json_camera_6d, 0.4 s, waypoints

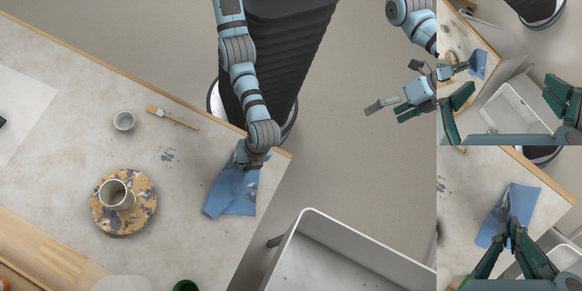R 77 55 1038, -12 35 93, 99 -5 15, 4. L 431 -82 945, -49 38 78, 85 2 52, 120. Camera 1998, 0 -34 -94
{"right": {"position": [0.077, 0.055, 1.038], "rotation": [-0.101, -0.936, 0.337, 0.987, -0.052, 0.152], "gripper": 0.004}, "left": {"position": [0.431, -0.082, 0.945], "rotation": [-0.182, -0.924, 0.337, 0.854, 0.022, 0.521], "gripper": 0.120}}

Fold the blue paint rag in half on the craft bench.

{"right": {"position": [0.096, 0.043, 1.058], "rotation": [-0.300, -0.898, 0.322, 0.941, -0.225, 0.251], "gripper": 0.000}, "left": {"position": [0.431, -0.081, 0.946], "rotation": [-0.186, -0.923, 0.336, 0.860, 0.013, 0.511], "gripper": 0.120}}
